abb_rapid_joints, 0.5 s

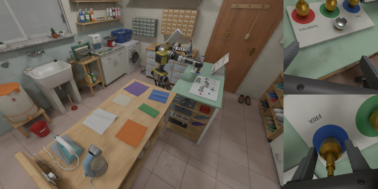R joints 72 72 -74 100 -95 89 -70, 421 -389 900, 0 0 -100, 99 11 0, 51. L joints 84 5 -92 56 -49 54 116, 519 -142 952, -11 -77 -63, -99 14 0, 110. Torso joints 388. Base. Camera -1332 -1322 1797, 44 64 -63, 83 -56 1
T_ROB_R: MoveAbsJ [72.1,72.5,-74.5,99.8,-95.4,89.4,-69.8], vmax, fine, tool0;
T_ROB_R: g_MoveTo 50.6;
T_ROB_L: MoveAbsJ [84.0,5.0,-91.6,55.8,-49.3,54.5,116.0], vmax, fine, tool0;
T_ROB_L: g_MoveTo 110.0;
Set_torso [388.2];
Set_base [0.0,0.0,0.0];

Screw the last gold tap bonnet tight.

T_ROB_R: MoveAbsJ [73.3,72.5,-75.9,99.8,-95.2,89.1,-127.0], vmax, fine, tool0;
T_ROB_L: MoveAbsJ [83.9,5.0,-91.6,55.7,-49.3,54.5,115.9], vmax, fine, tool0;
Set_torso [389.1];
